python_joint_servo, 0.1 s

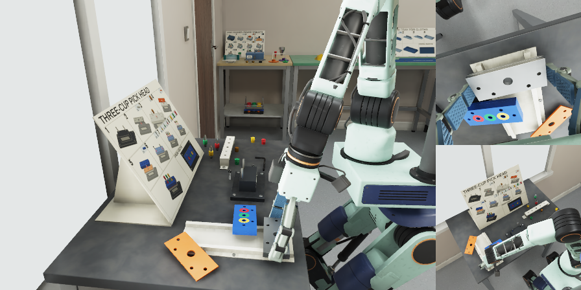R joints -56 21 0 117 -20 38 76, 325 346 872, 23 -2 -97, 7 100 -1, 119. Torso joints 280. Camera 389 923 1314, 9 -92 -38, -100 -8 -2
arm.servo_j([-0.986, 0.362, 0.008, 2.038, -0.347, 0.662, 1.325])
arm.gripper.move(0.119)
torso.move(0.280)

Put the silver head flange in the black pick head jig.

arm.servo_j([-0.983, 0.351, 0.011, 2.035, -0.342, 0.675, 1.318])
arm.gripper.move(0.110)
